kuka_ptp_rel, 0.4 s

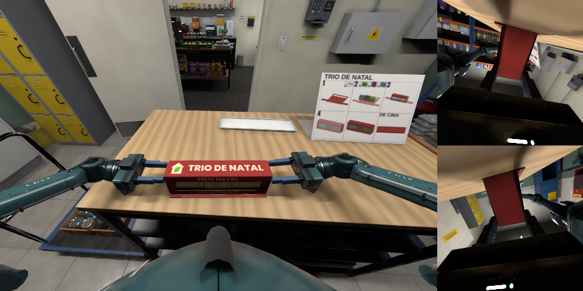R joints 52 69 -76 100 -14 58 -108, 404 -170 82, 0 99 -12, -100 0 0, 56. L joints 44 68 -68 98 -13 60 -110, 403 176 80, 0 -100 -6, 100 0 0, 48. Torso joints 412. Base. Head 0 41. Camera 113 0 447, 75 0 -66, 0 -100 0

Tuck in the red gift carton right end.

R: PTP_REL {A1 -0.18, A2 0.20, A3 0.14, A4 -0.37, A5 0.25, A6 0.61, A7 -0.26}
R: GRIP(54.4)
